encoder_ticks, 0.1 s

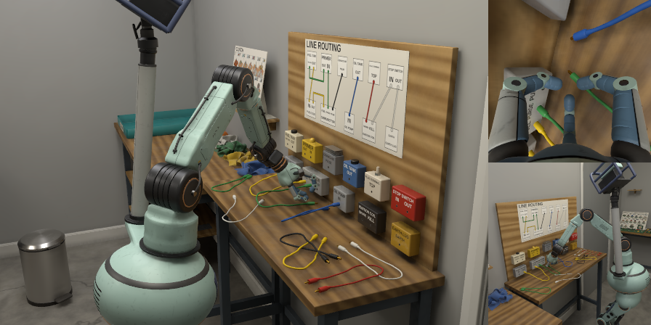R joints -40 39 101 100 -38 123, 529 289 36, 63 -19 -75, -72 22 -66, 25, tips 0 -21 132, 18 10 132, -18 10 132. Torso joints 280. Base. Camera -287 -1295 714, 32 90 -29, 94 -35 -2
1588,2486,3193,3187,1612,3453,25,0,-21,132,18,10,132,-18,10,132,280,0,0,2048

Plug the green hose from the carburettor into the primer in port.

1603,2516,3176,3165,1620,3473,26,0,-20,133,19,10,133,-18,10,132,280,0,0,2048
